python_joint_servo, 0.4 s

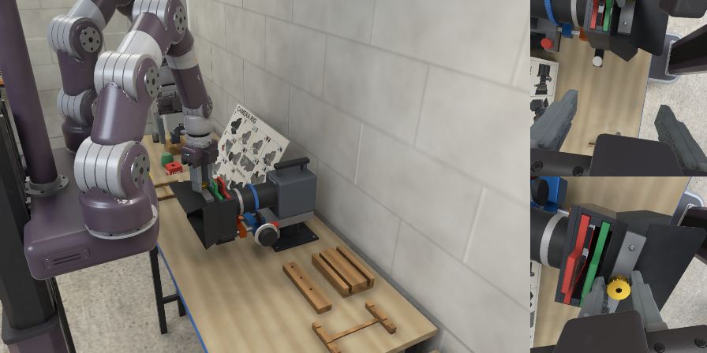R joints -48 32 15 107 0 27 110, 310 92 243, 0 -1 -100, -88 -48 1, 30. L joints 33 2 36 111 25 46 -144, 309 270 314, -1 -37 -93, -100 3 0, 94. Torso joints 852. Base. Camera -11 -923 823, 40 79 -47, 89 -45 1
right.servo_j([-0.843, 0.560, 0.255, 1.867, -0.001, 0.464, 1.912])
right.gripper.move(0.030)
left.servo_j([0.576, 0.033, 0.633, 1.941, 0.435, 0.809, -2.518])
left.gripper.move(0.094)
torso.move(0.852)
base.move(0.000, 0.000, 0.000)

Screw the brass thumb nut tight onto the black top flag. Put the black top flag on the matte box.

right.servo_j([-0.841, 0.551, 0.270, 1.860, 0.005, 0.465, 1.004])
